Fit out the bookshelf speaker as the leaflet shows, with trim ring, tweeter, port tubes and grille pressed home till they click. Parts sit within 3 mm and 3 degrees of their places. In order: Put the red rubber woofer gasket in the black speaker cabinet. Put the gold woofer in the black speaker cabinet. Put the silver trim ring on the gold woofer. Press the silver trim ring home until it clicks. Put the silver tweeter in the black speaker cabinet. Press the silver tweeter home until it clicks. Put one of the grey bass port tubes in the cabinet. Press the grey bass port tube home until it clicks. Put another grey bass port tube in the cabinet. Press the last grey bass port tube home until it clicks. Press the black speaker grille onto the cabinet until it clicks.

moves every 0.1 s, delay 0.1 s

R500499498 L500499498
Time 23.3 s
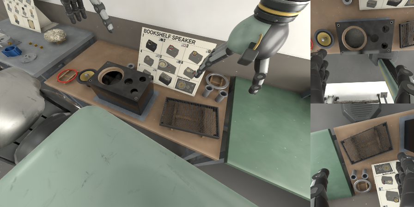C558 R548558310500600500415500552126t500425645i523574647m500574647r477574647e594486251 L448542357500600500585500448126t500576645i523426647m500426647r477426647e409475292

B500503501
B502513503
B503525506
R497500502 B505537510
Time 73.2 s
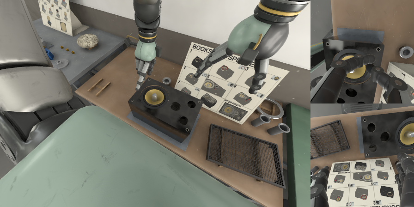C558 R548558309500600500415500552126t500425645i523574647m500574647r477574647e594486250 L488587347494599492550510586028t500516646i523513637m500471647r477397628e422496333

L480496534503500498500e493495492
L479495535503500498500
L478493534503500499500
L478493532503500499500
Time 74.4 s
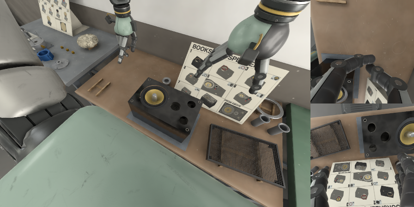C558 R548558309500600500415500552126t500425645i523574647m500574647r477574647e594486250 L468583380500600499551501586028t500516646i523513637m500471647r477397628e416494328

hold
hold
hold
L501499498
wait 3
B504502500
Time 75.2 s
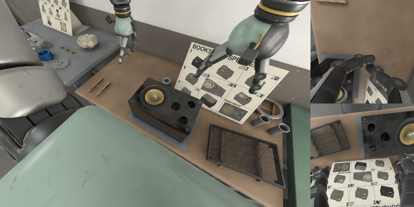C558 R548558309500600500415500552126t500425645i523574647m500574647r477574647e594486250 L468583380500600499551501586028t500516646i523513637m500471647r477397628e416494328

B514506500
B526511500
B533513501
B531512501
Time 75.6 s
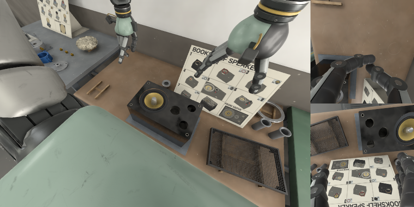C557 R548557310500600500415500552126t500425645i523574647m500574647r477574647e594486250 L468582381500600500551500586028t500516646i523513637m500471647r477397628e416494328

B520508500
hold
hold
hold
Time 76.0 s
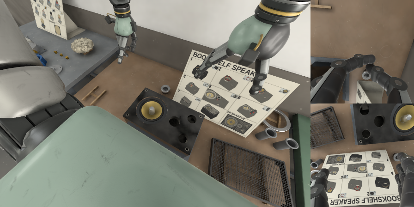C558 R548558308500600499415500552126t500425645i523574647m500574647r477574647e594485248 L468583379500600499551501586028t500516646i523513637m500471647r477397628e415493325

hold
hold
hold
hold
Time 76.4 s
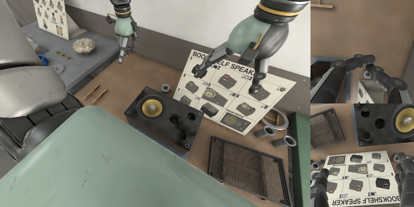C558 R548558310500600500415500552126t500425645i523574647m500574647r477574647e594486250 L468583381499600499551501586028t500516646i523513637m500471647r477397628e416494328

hold
hold
hold
Rt500498499i500502499m500502499r500502499
